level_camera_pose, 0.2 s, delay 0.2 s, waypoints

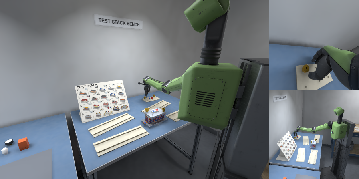R 134 495 1279, 3 100 0, 16 -1 99, 37, tips 15 21 125, 24 72 125, 7 73 125, -10 40 66. Base. Camera 559, 0 32 95, 100 -1 0
R534624570503600500516499599037t500500500i500500500m500500500r500500500 B500500500

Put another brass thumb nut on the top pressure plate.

R532624569504600500516499599037t499499500
